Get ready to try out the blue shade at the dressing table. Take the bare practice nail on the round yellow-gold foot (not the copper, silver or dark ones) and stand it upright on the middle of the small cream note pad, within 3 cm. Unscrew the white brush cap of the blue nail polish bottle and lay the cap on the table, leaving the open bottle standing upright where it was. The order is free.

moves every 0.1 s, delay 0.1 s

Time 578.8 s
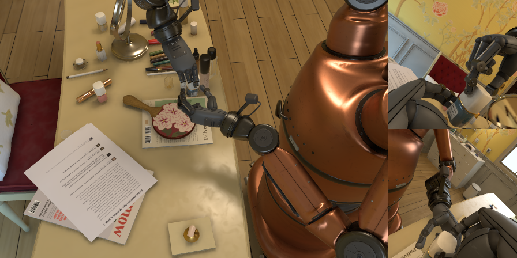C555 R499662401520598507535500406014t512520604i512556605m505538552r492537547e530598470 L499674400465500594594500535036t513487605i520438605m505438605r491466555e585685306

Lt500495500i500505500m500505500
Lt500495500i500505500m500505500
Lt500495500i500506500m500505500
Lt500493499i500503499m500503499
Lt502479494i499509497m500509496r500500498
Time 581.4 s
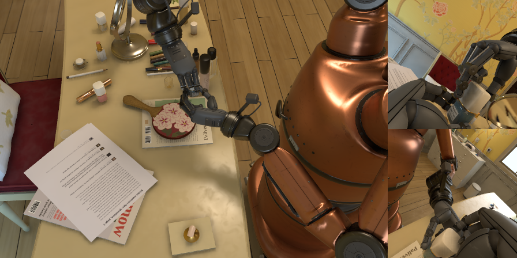C555 R499665401520598507535500406025t513513604i512565605m505537562r492534555e529602472 L499674401465500594594500535023t512480604i519444605m503444605r491464547e584684305

Ri500495500
Rt500504500i500495500
Ri500495500
Rt500504500i500495500
Rt500505499i501494499
Rt501518495i503481494m500500498r500500498
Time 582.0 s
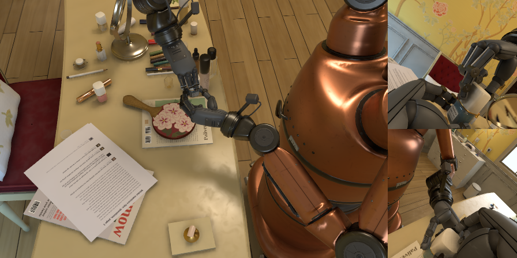C555 R499665401520598507535500406015t513519604i513557606m505536562r492534555e529604473 L499674401465500594594500535023t512480604i519444605m503444605r491464547e584684305

Rt503530488i505470486m500500497
Rt504534485i506467483r500500497
Rt504534485i506466483m500500497
Rr500500498e500504502
R501499500500499500500m500500497r500500498
R501499500500495500500r500500498
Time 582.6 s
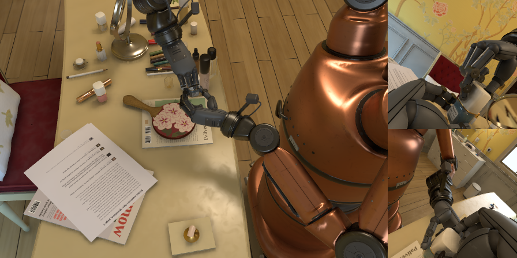C555 R499665401520598508535500406013t513521604i513556605m505537558r492534552e529604473 L499674400465500594594500535023t512480604i519444605m503444605r491464547e584684305

R501499499500489501500
R500499499500484501500m500500498r500500498
R500499500500479500500
R501500500500476500500
R501500500499472501500t499533485m500501498r500501498
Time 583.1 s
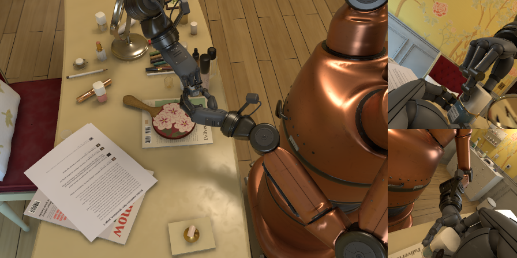C555 R499665401516598512560500420012t517521604i512556605m506537555r492534549e526607467 L499673401465500594594500535023t512480605i519445605m503444605r491464547e584684305

R501499500498466501500 L500500499500501500500e497495495
R501499500498460501500 L500500499500502500500e496492493
R501499501497455502500t494533485r500501499 L500500498500503500500e497493493
R501499501497453502500 L501500498500504500500t503463484
R501499501497453501500t495532485i507466482e499490470 L501500498500505500500
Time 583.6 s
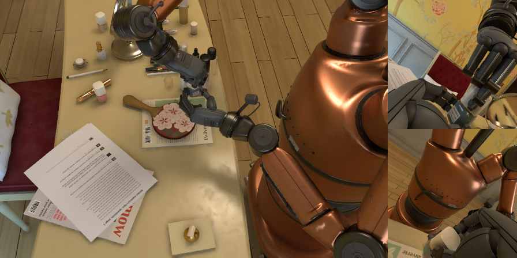C555 R499665401504599514598499479013t517522604i512557605m506538553r492536547e522611453 L499674400467500594594500533023t512481605i519445605m503445605r491464547e583683304

R500499500496452500500e504476471 L500499499500506500500
R500499500496452499500e507470474 L501498500500506500500
R500499501496453499500e509468477 L501499501500507500500
R500499501496453498500e511469483 L501499501500508500500
R500500500497453497500e511474487 L501499501500508500500
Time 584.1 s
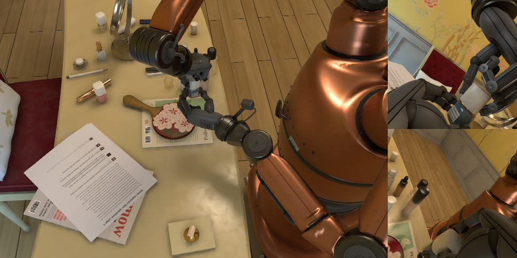C555 R499664401496600506577499564013t509522604i513557605m506538553r492536547e524599438 L499674400477500597597500523023t511481605i519445605m503445605r491464547e581678301

R499499500497452497500 L500499501500508501500
R499500500498452496500t507532486 L500500501500509501500
R500500500499453496500 L500500502500509500500
R500499499499453496500 L500500501500509500500
R500499499500453496500 L499499500500510500500
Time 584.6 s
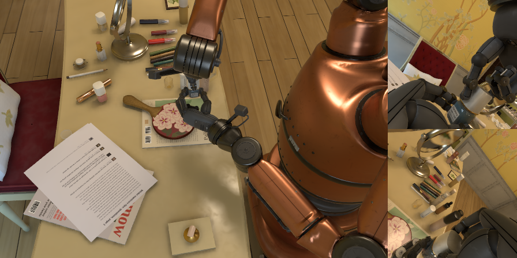C555 R499664401501600501497499600013t509522604i513557605m506538553r492536547e528589437 L499674400493500600600500507023t512481605i519445605m503445605r491464547e577674298

R499499499501453496500 L499499501500510500500
R499500500502453496500t508533486 L499500500500510500500
R500500500502453496500 L499500500500510501500
R501499500503453497500 L499500500500510501500
R501499500504453498500e510490527 L499499500500510500500
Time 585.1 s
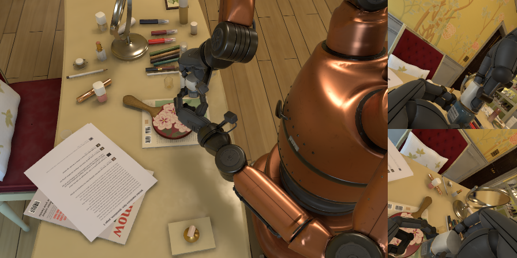C555 R499664401505600508419500559013t512521604i513556605m506538553r492536547e533581446 L499674400512500599599500488023t512481605i519445605m503445605r491464547e572669297

R500499500504454498500 L499499500500510500500
R500499500504454499500 L499500500500510500500
R501499500503453500500t503535484i506468483 L499500500500510500500
R501499500503453501500e514494531 L499499501500510501500
R501499501504453502500 L499499501500510501500
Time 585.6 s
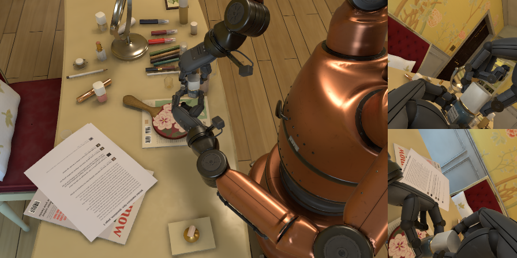C555 R499664400495598517404500474013t514520604i513555605m506538553r492536547e540575461 L499674400531500595595500469023t511481605i519445605m503444605r491464547e566665299

R501500501503453502500 L499500501500509500500
R501500501503453502500e515495518 L499500500500509500500
R500499501502462502500 L499499500500507500500
R499499501500476502500 L499499500500504500500
R500500501500485501500 L500500499500503500500
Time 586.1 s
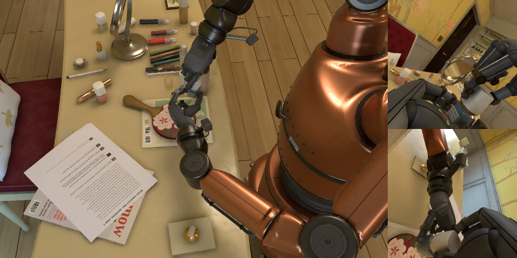C555 R499664400479597512452500412013t514521604i513556605m506538553r492536547e548572471 L499674401545500589589500455023t510480604i519445605m503444605r491464547e560663302

R500500501500488501500
R500501501500489500500 L500499500499502500500
R500501501500489501500e508478465 L500499500499502500500
R499499500500489502500e509478460 L500499499500502500500
R498498501501488502500 L500499499501502500500
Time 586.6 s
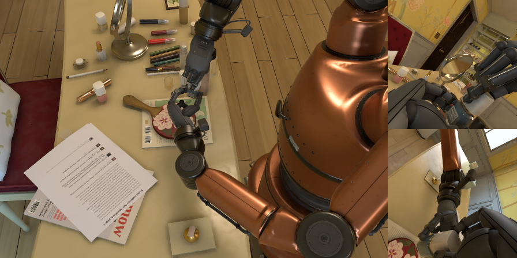C555 R499664400474596506474499403013t514521604i513556605m506538553r492536547e551564462 L499674400549500587587500451023t509480604i519445605m503444605r491464547e558662303

R499499502501477502500 L500500501500504500500
R499500503500463503500 L500500501500506500500
R500500503500455503500 L500500501500507500500
R500500503500453504500 L500500500500507500500
R499500503499452503500 L500500500500506500500
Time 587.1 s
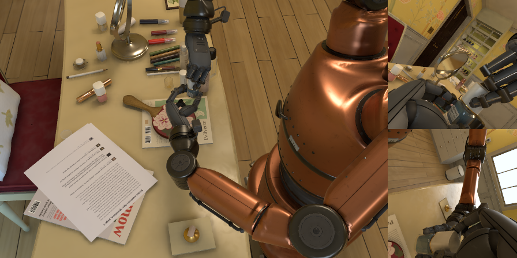C555 R499664400471595489535499406013t515521604i513556605m506538553r492536547e549563451 L498674400557500582582500443023t511480604i519445605m503444605r491464547e555660306

R498499503499452502500 L500500501500505500500
R497498503500453501500 L500500501500504500500
R497497501500455501500t501534485i506467483 L501500500500503500500
R497497500500464500500 L501500500500502501500
R498498501500475500500 L501500500500502501500t505462483i498521493m501519492
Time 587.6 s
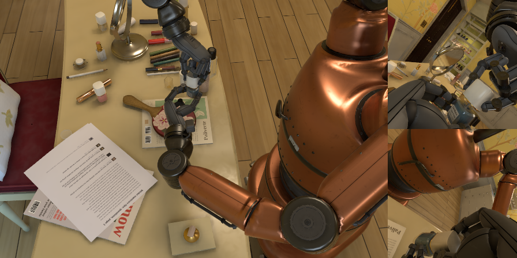C555 R499663401488594468594500466013t514521604i513556605m506538553r492536547e537574446 L498674400563500578578499437023t511480605i519444605m503444605r491464547e551659308

R498499501500486500500e493510499
R499499500
hold
hold
hold
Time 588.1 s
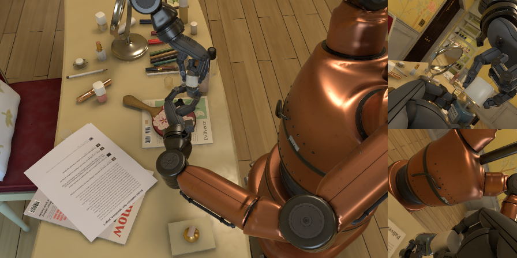C555 R499662401495594467599499483013t514521604i512556605m506538553r492536547e534579444 L498674400564500577577500436023t512480605i519444606m504444606r491464547e551659309

hold
hold
hold
hold
hold
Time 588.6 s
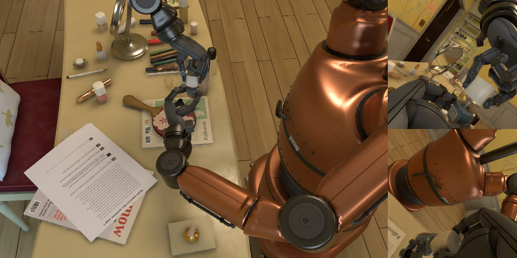C555 R499662401495594467598499483013t514521604i512556605m506538553r492536547e534579444 L498674400564500577577500436023t512480605i519444606m504444606r491464547e551659309

hold
hold
hold
hold
Li498521492m500520490
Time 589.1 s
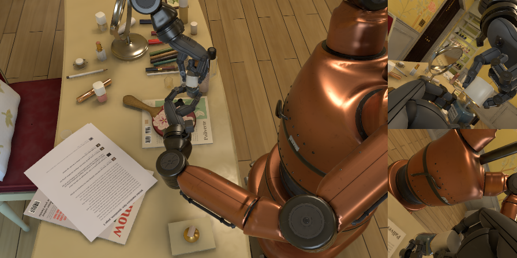C555 R499662401495594467598499483013t513521604i512556605m506538553r492536547e534579444 L498674400564500577577500436023t512480605i519444606m504444606r491464547e551659309

hold
hold
L500499500
hold
hold
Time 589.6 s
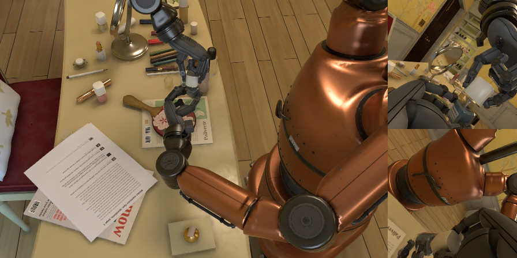C555 R499662401495594467598499483013t513521604i512556605m506538553r492536547e534579444 L498674400564500577577500436023t513481605i522445606m498446605r491464547e551659309

hold
hold
hold
Lt502462483i495522491m505520490
hold
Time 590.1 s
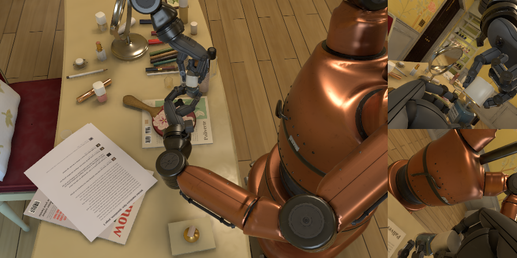C555 R499662401495594467598499483013t513521604i512556605m506538553r492536547e534579444 L498674400564500577577500436023t513481605i522445606m500445605r491464547e551659309

Lm501519490
Lm495517492
hold
Li498521492m501519491
hold
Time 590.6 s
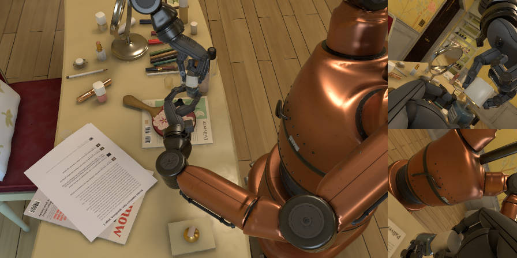C555 R499662401495594467598499483013t512521604i512556605m506538553r492536547e534579444 L498674400564500577577500436023t511481605i519445606m505445606r491464547e551659309

hold
hold
hold
hold
hold
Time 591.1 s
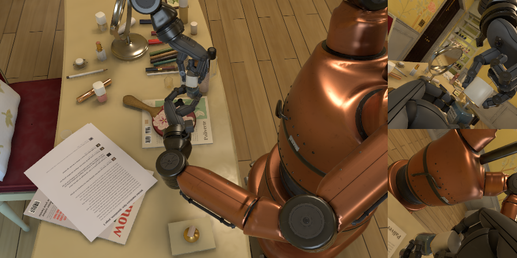C555 R499662401495594467598500483013t513521604i512556605m506538553r492536547e534579444 L498674400564500577577500436023t511481605i516444606m501446605r491464547e551659309

hold
hold
hold
hold
hold
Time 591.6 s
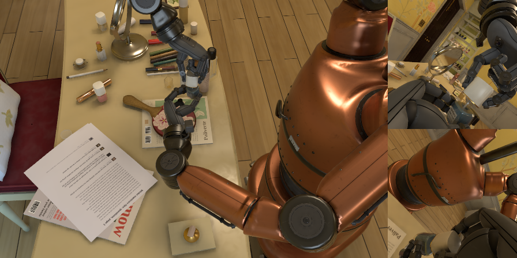C555 R499662401495594467598500483013t513521604i512556605m506538553r492536547e534579444 L498674400564500577577500436023t511481605i516444606m501446605r491464547e551659309

Rt502532487i506469485 Lt502465485i501520492
Rt501528489i505473488e498504510 Lt501469489i502518494m504516493
Rt501525491i505475490e496509520 Lt500472490i501516494m504515493
Rt501522493i503477492e495511522 Lt501474491i500514495m503513494
R500500500t502521494i504479493e495512521 Lt502475492i498512496m500512495
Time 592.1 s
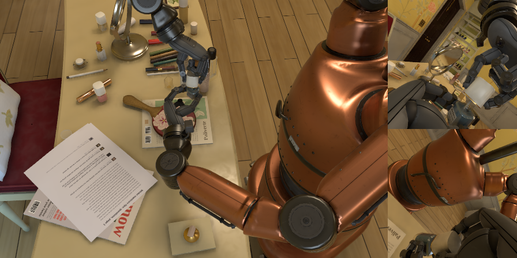C555 R499662401495594467598499483013t511521604i512556605m506538553r492536547e533581448 L498674400564500577577500436023t509481604i520446605m506445606r491464547e551659309

Rt502519494i504479493e495513520 Lt504476493
Rt502518495i504480493e496515520 Lt505477494i498511497m498512496
Rt502517495e496517519 Lt505478495i499511497
Ri502481493e496518519
Ri501482494e495520518
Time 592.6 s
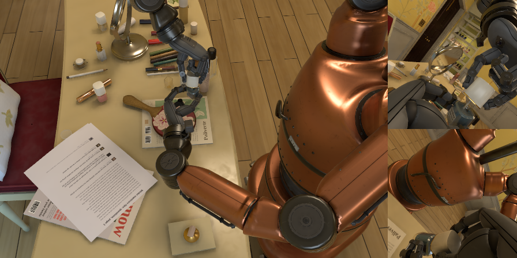C555 R499662401495594467598500483014t511521604i514556605m506538553r492536547e531588459 L498674400564500577577500436024t509481605i519445606m505444606r491464547e551659309

Re496521517
Re496523515 Lt505478494m500511495
Rt503517495e496525514 Li499511497
Re496527513 Lt505479494
Re497526511
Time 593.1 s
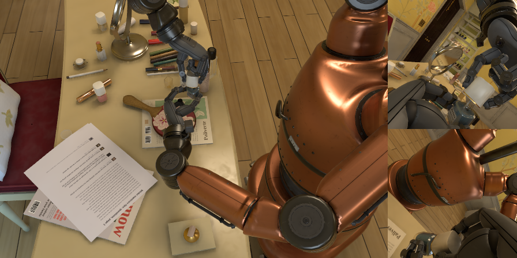C555 R499662401495594467598500483014t512521604i512556605m506538553r492536547e528601468 L498674400564500577577500436024t511482605i520445606m506445606r491464547e551659309

Ri503483495e496529508
R500497500e498522506
R499492500
R500484499
R501474500 L501500500
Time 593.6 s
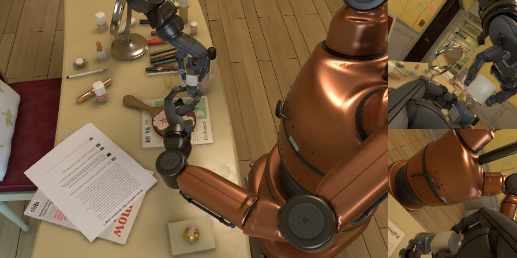C555 R499660401495594467598499483014t513521604i513557605m506538553r492536547e527612472 L498673400564500577577500436024t514482605i520445606m506445605r491464547e551659309

R501470500500503500500 L501502499500500500500
R499475500502508500500 L501500498
R496486499505518498500 L501497491
R493496498507530496500 L502495480
R492504498508537495500 L503494469
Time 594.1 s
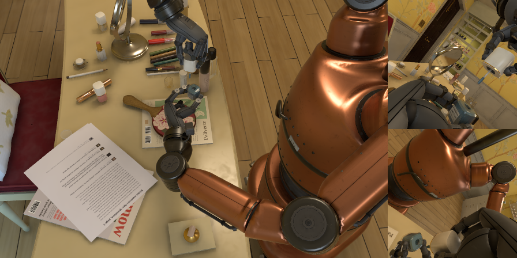C555 R497649401490596473593499462014t513521604i513557606m506538553r492536547e529603473 L499673397564500577577500436024t513482605i520445606m506445605r491464547e551658308

R492508497509540494500 L505492462e515495481
R491509497508542492500 L505492458
R490509497506542491500e508488507 L504493457
R490511496505542489500 L505492458
R490514494504542487500 L506491458
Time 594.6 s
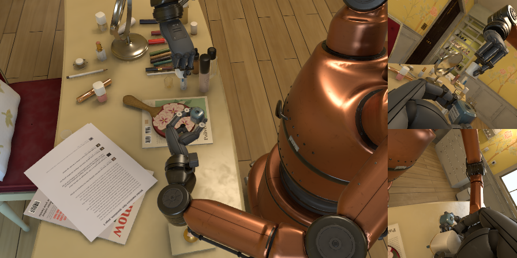C555 R492654400493600496539499408014t513521604i513557606m506538553r492536547e534596477 L501669375564500577577500436024t513482605i520445606m506445605r491464547e558655298

R492517489501540484500t503516495 L505492457
R494521484499539482500 L504492456
R496525482496539481500 L504491458e510494491
R497527481494538481500 L505491461
R497527480491538481500 L505493468
